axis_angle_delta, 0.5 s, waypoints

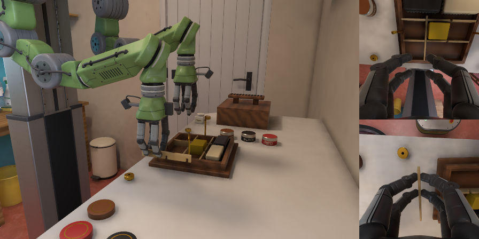R 468 -182 77, -1 0 -100, -6 100 1, 0, tips 19 -8 146, 18 8 146, -18 9 146, -18 -7 147. L 472 50 142, 0 1 -100, 6 -100 -1, 26, tips 18 21 147, 18 -21 146, -18 -21 146, -18 21 147. Base. Camera 763 -740 333, -36 90 -26, 93 37 0

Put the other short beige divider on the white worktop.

right position: -0.1 0.2 -4.8; rotation: -0.26 -0.96 -0.07 0.4; thumb: 0.0 0.8 -0.4; index: 0.0 -1.3 -0.6; middle: 0.0 -1.3 -0.6; ring: 0.0 1.3 -0.7
left position: -0.4 -1.9 -7.1; rotation: -0.97 0.24 0.07 0.4; thumb: 0.0 0.0 0.0; index: 0.0 -0.1 0.0; middle: 0.0 0.0 0.0; ring: 0.0 -0.1 0.0
base: 0.0 0.0 0.0
